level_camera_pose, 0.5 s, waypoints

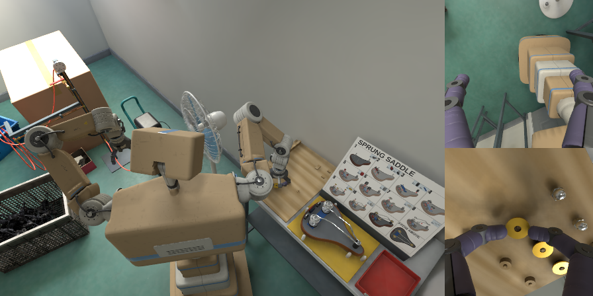R 194 1182 707, 0 100 0, -100 0 7, 24, tips 0 -22 130, 0 18 131. L -483 939 723, 0 100 0, 99 0 13, 126, tips 0 75 146, 0 -74 147. Base. Camera 1203, -5 77 63, 100 7 0
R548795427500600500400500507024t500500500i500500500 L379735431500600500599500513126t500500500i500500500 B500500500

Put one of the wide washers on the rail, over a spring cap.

R549794427500600500400500507009t500506497i500489495
